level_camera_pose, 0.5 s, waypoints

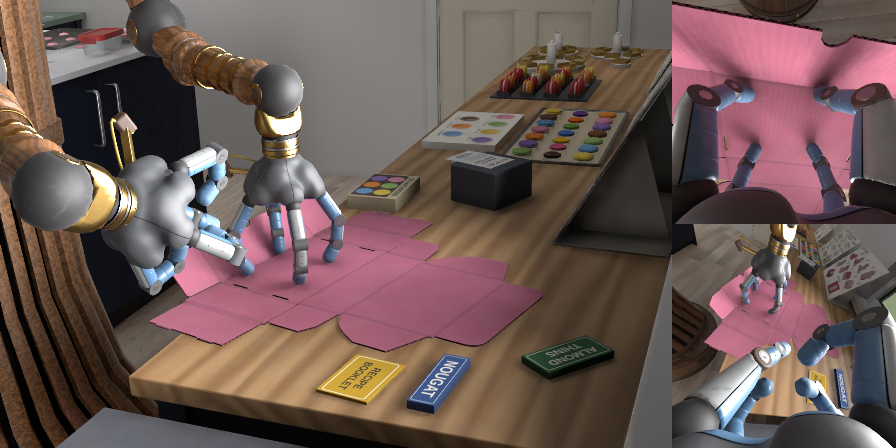R -183 414 1165, 44 44 78, 74 31 -59, 15, tips 0 0 178, 35 0 132, 0 34 132, -34 0 132. L -107 590 1475, 0 100 0, -29 0 96, 116, tips 0 67 179, 68 0 179, 0 -68 179, -68 0 179. Base. Camera 1411, -2 34 94, 100 5 0
R454604541544544578574531441015t500500500i500500500m500500500r500500500 L473647619500600500471500596116t500500500i500500500m500500500r500500500 B500500500

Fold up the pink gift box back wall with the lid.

R454604541544544578574531441014t500501500 L468648619500600500462500593117t500502501m500499500
